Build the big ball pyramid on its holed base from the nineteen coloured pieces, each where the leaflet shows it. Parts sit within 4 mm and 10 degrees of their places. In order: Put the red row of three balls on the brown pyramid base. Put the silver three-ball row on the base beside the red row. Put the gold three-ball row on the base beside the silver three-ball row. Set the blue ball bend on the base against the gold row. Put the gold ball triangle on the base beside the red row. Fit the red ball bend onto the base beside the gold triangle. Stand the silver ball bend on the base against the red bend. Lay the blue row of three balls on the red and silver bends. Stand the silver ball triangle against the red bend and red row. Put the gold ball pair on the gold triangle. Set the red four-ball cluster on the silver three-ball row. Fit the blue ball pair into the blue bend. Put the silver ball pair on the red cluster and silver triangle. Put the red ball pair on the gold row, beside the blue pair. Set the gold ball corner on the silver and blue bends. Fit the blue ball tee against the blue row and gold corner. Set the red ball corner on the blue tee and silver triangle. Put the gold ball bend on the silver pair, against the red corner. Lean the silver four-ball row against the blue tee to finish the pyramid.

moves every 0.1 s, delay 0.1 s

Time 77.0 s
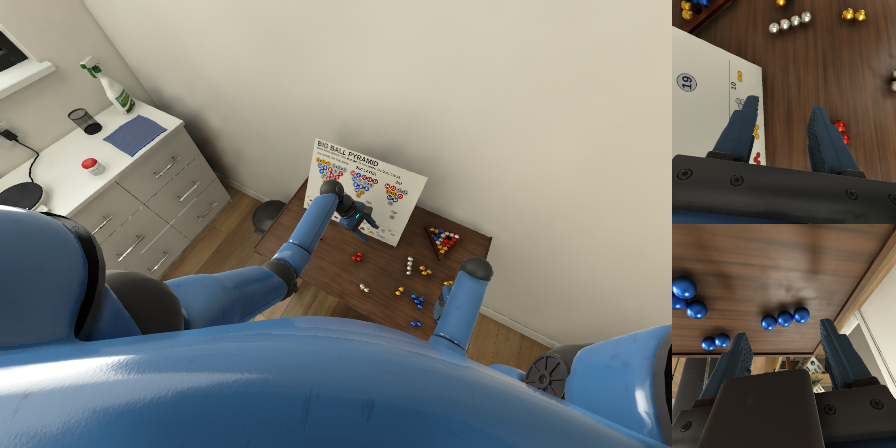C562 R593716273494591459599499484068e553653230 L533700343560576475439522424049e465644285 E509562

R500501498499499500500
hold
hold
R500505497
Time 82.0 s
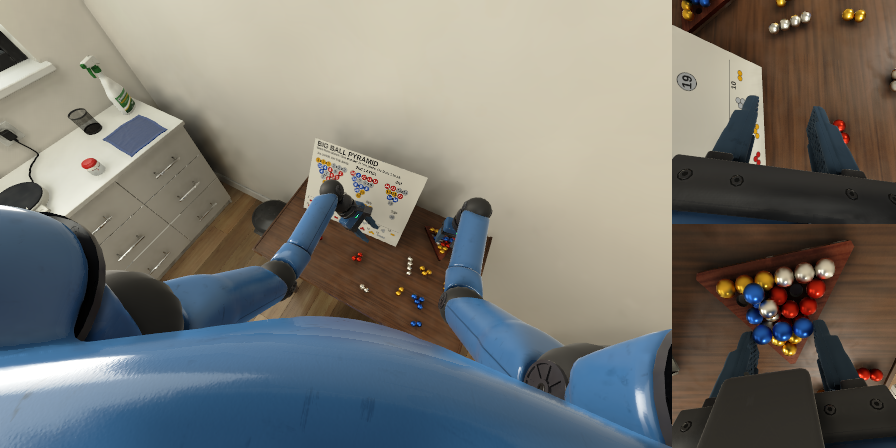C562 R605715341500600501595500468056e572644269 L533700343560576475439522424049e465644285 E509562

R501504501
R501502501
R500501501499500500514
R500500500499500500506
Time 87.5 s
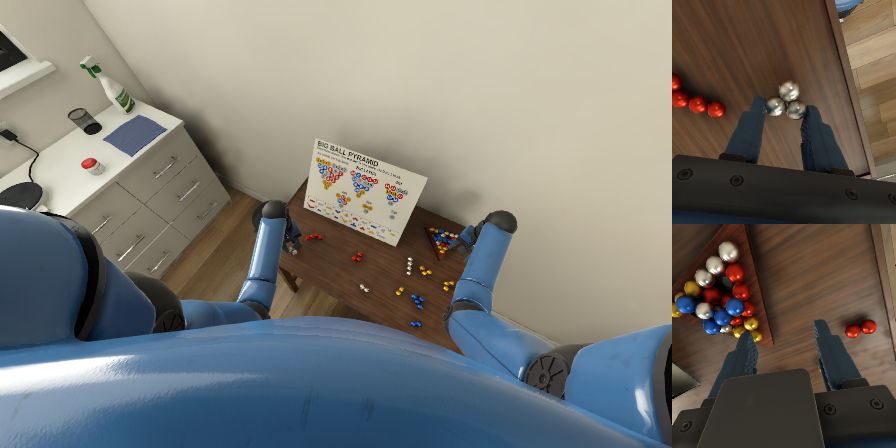C562 R611711329491600502565508424051e574647261 L461717338509599493411505454037e450652263 E509562

R457492496498527518500 L544482498504502483500
R456491496497527519500 L549488497504502481500
R456491496495528519500 L550492498504502480500
R456491497493527519500 L550493499505502480500
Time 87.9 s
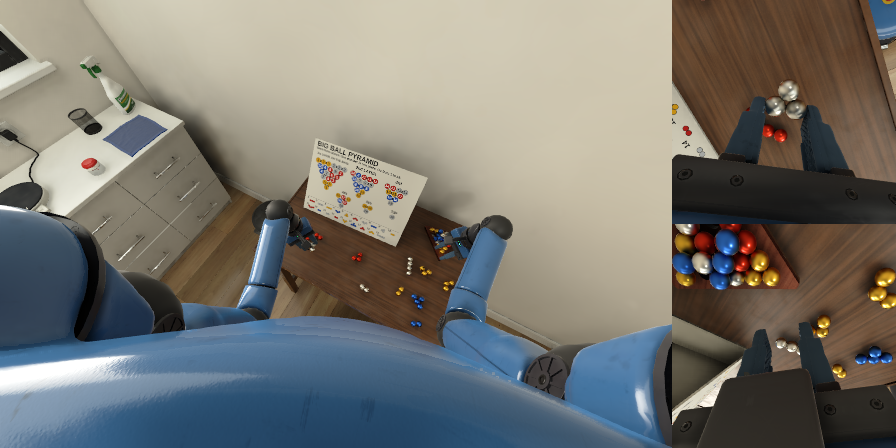C562 R593707328468594508525517405030e570649256 L480710337533594498414529458037e450652259 E509562

R456491498491526519500 L550494500505501480500
R457492498490525520500 L550496501505501480500
R458492498489524520500 L549498500505502480500
R457491497487523520500 L547497499505501481500
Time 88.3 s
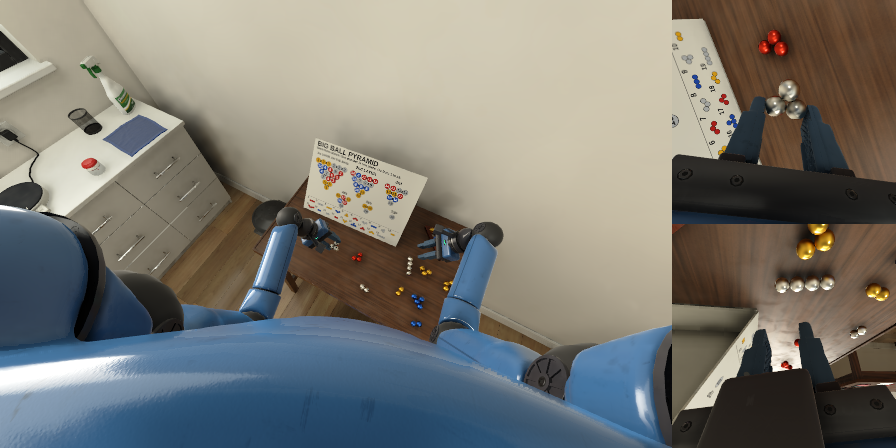C562 R573704327446583513482503402030e566651251 L502708337559581503426556463037e451652257 E509562

R457491497486522521500 L542496498505501483500
R457492498485520521500 L534497498504501486500
R457493498484518520500 L527498499503500489500
R457495500484516519500 L518498500502500492500
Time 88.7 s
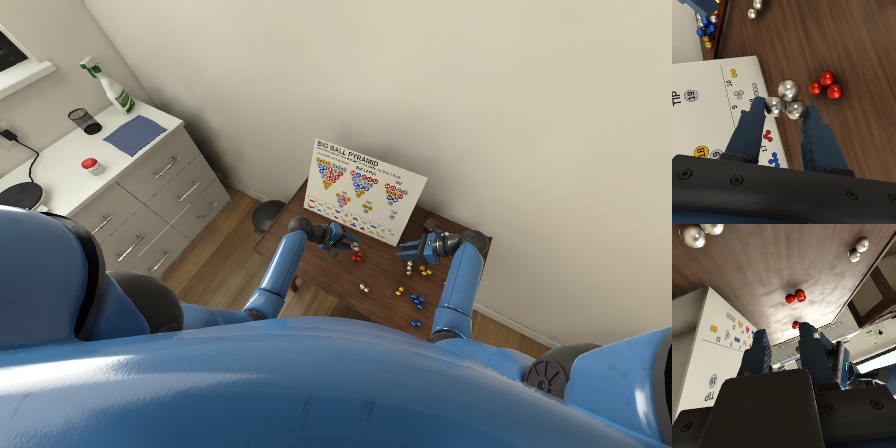C562 R552700326425564517454468417030e561652245 L521706336577563507442575469037e451652258 E509562

R457498501485514517500 L511499500502500495500
R462503502489510513500 L505499500
R469506502493506508500
R479507502496503504500
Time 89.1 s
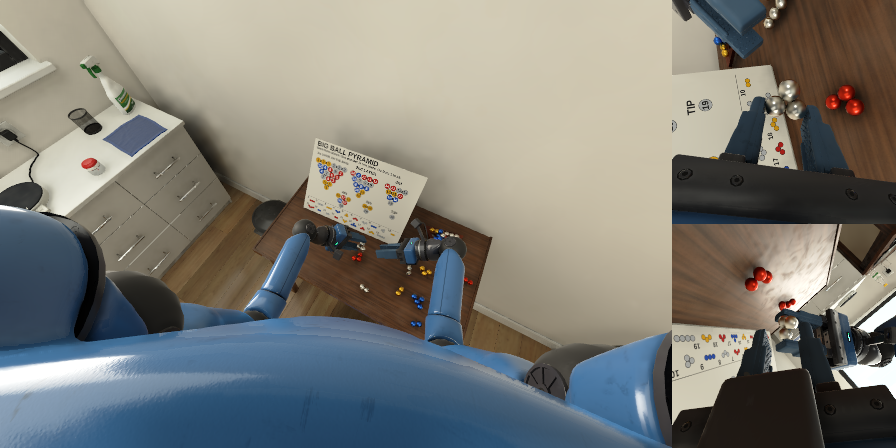C562 R537700326417553518451446432030e559652242 L524706336580559508445578470037e452652258 E509562

R488506501499502502500
R495503501
hold
R500500500
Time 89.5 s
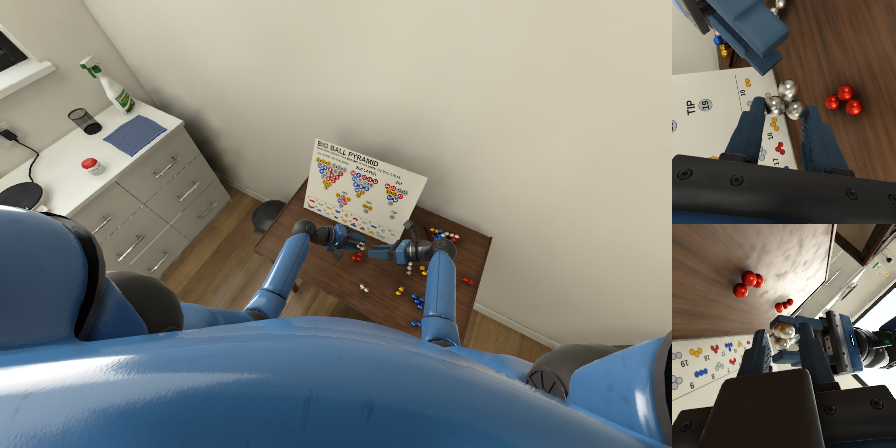C562 R532702327416551520450443434030e558652241 L524706336580559508445578470037e452652258 E509562

hold
R499500500
R493502501
R488505503
R486507503500499500500
R488507503
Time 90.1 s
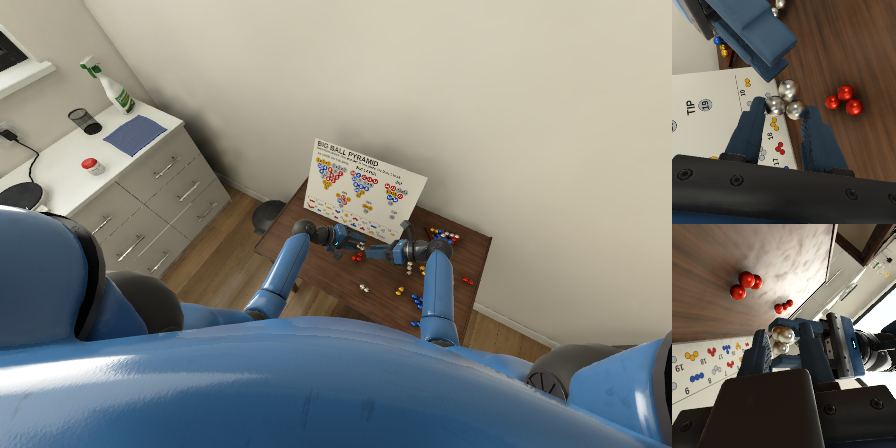C562 R529704328416551520450443434030e558652242 L524706336580560508445578470037e452652258 E509562

R491505502
R495503500
R498502500
hold
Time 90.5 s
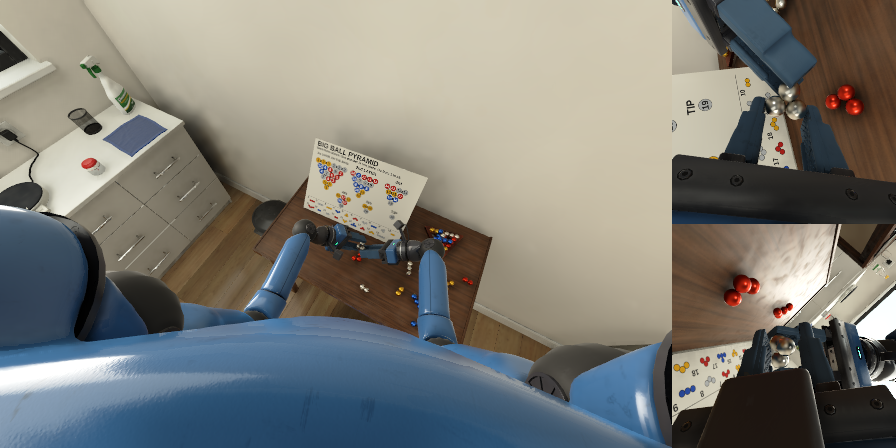C562 R525706328416551519451443434030e558652243 L524706336580559508445578470037e452652258 E509562

hold
R500499499500500500470
hold
hold
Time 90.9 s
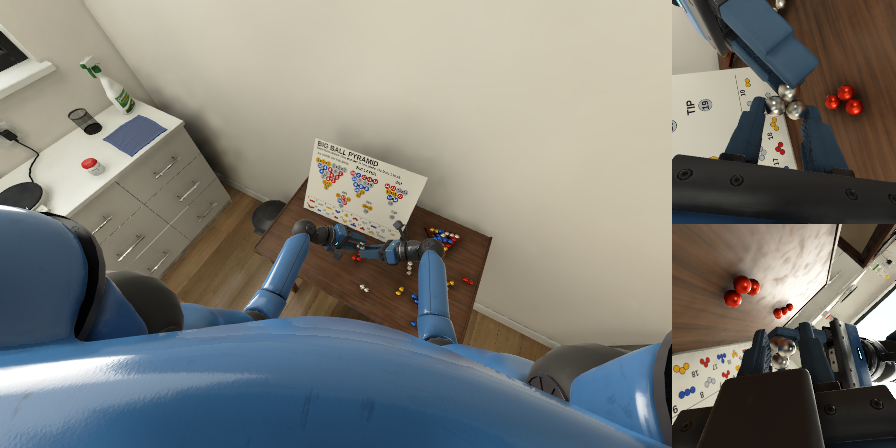C562 R525706328416551519451443434030e558652243 L524706336580559508445578470037e452652258 E509562

R500500500
hold
hold
hold
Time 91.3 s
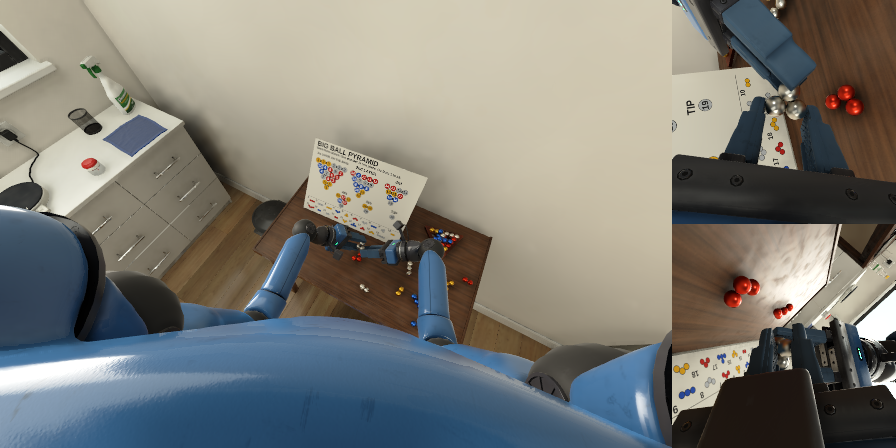C562 R525706328416551519451443434017e558652243 L524706336580560508445578470037e452652258 E509562

hold
L500500500500500500515
L500500500500500500512
hold
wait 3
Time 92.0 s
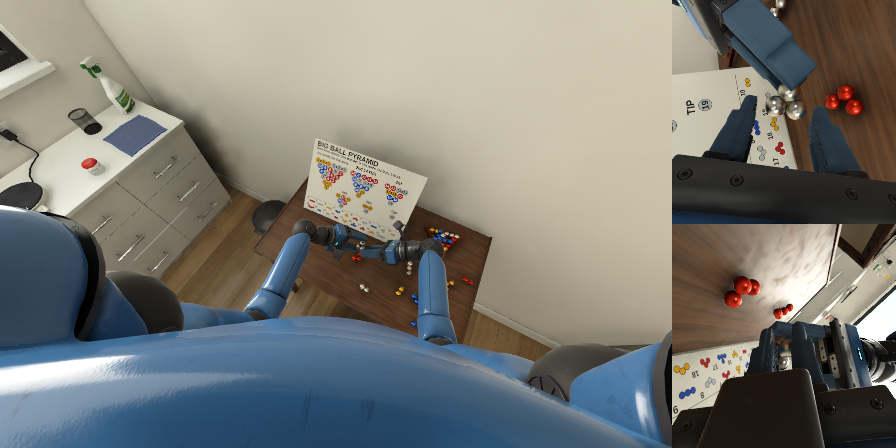C562 R525706328416551519451443434017e558652243 L524706337580559508445578470048e452652258 E509562

hold
hold
L494495498
L487490498
L483487500
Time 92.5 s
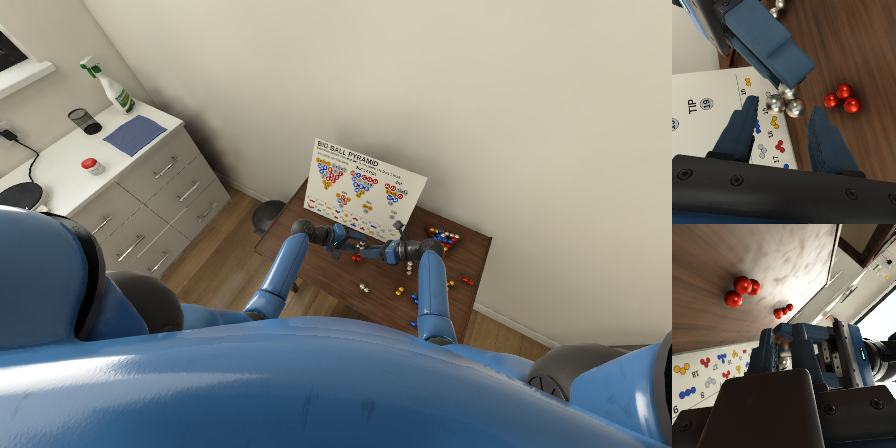C562 R525706328416551519451443434017e558652243 L522704336580560508445578470049e451652257 E509562

R500499500500500499500 L484487503501499502500
R505499501501499497500 L494497510503498504500
R513499503503498495500 L505508516504498506500
R525499506506496492500 L509510515503498505500
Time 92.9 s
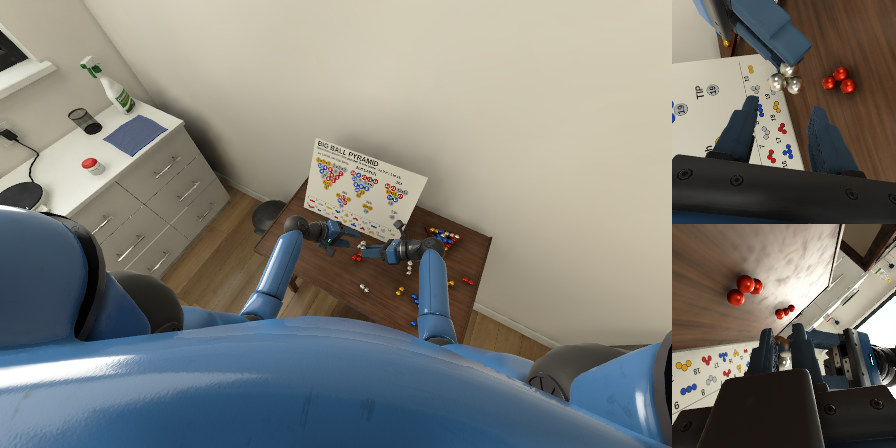C562 R527706329417553519450446433017e558652243 L518702339577562512442577471049e451653256 E509562

R536498507508493488500 L508506511502499503500
R544497509509490484500 L504503505
R547497510509489482500
R549496510509488482500
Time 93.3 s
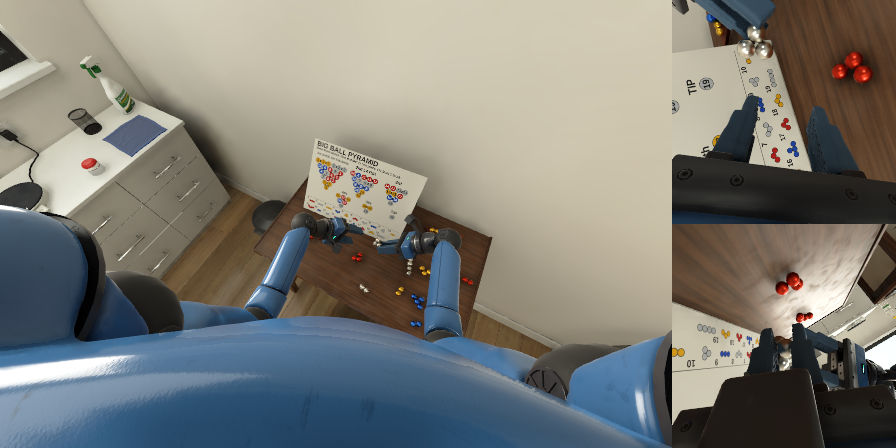C562 R543705332427567517450465421017e560652247 L520704343574565514440575473049e452652259 E509562

R549496511509487482500
R550498511508487482500
R551500510506486482500
R550500509506485482500
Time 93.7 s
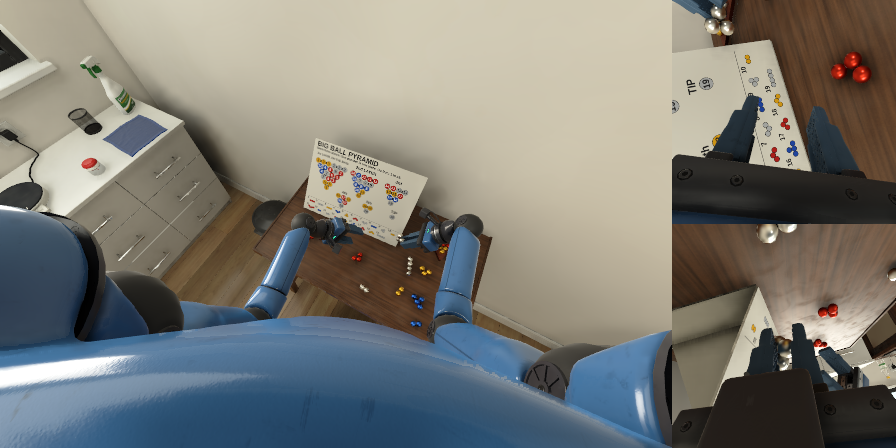C562 R568704337447584513462490408017e566649257 L520704343574565514440575473049e452652259 E509562

R550498509505485482500
R550497509504484482500
R550497509504484483500
R549499509503484483500
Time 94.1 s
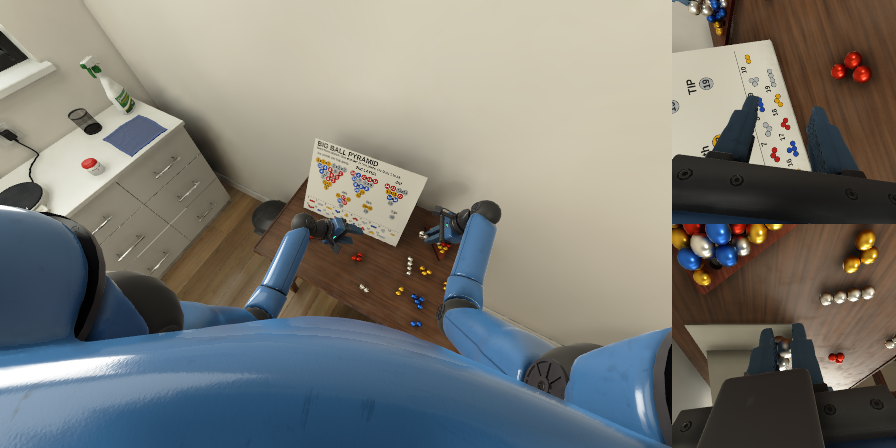C562 R587704341465593509482503402017e570647263 L520704343574565514440575473049e452652259 E509562

R549502509501483483500
R546505509500484484500
R542508508500485485500
R533513506500488488500
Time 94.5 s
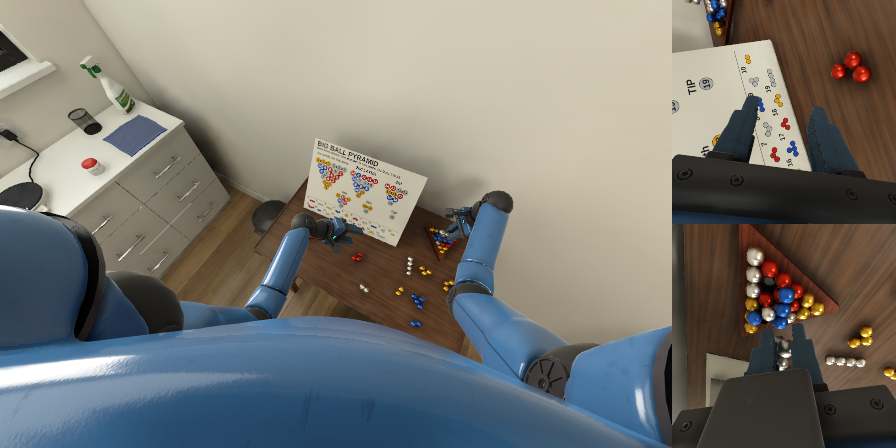C562 R608705344487599505507506400017e576642271 L520704343574565514440575473049e452652259 E509562

R523517505500492492500
R512516503500496496500
R504511501
R501506500
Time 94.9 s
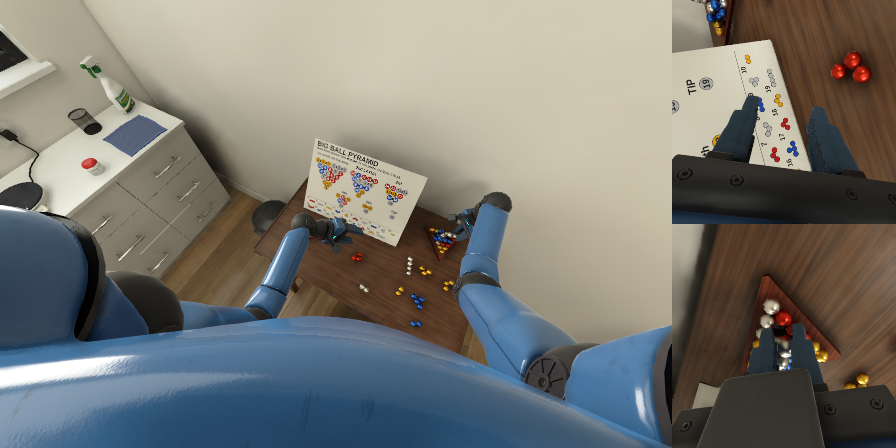C562 R617712346496600503518504402017e580639276 L520704343574565514440575473049e452652259 E509562

hold
hold
hold
R500504501499498500500
R500509501499497499500
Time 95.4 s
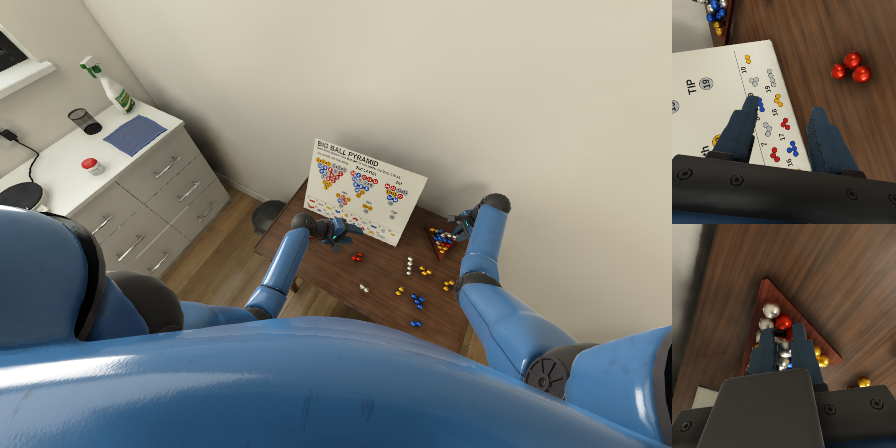C562 R617713346496600504518504402017e580639276 L520704343574565514440575473049e452652259 E509562

R500508501
R500506501
R500503500
R500502500500500500515
